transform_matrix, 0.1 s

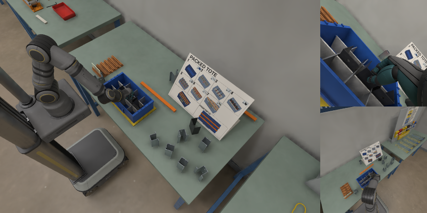R 378 -205 96, 13 3 -99, 99 8 13, 0, tips 12 34 105, 16 45 105, 3 44 106. Base. Camera 78 -789 1031, 36 38 -85, 74 -68 0
matrix: -0.085 0.988 0.130 0.378 0.996 0.082 0.029 -0.205 0.018 0.132 -0.991 0.096; gripper: 0.000; thumb: 0.012 0.034 0.105; index: 0.016 0.045 0.105; middle: 0.003 0.044 0.106
base: 0.000 0.000 0.000

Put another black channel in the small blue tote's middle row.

matrix: -0.085 0.988 0.130 0.377 0.996 0.082 0.029 -0.204 0.018 0.132 -0.991 0.095; thumb: 0.013 0.050 0.099; index: 0.017 0.033 0.100; middle: 0.004 0.038 0.102
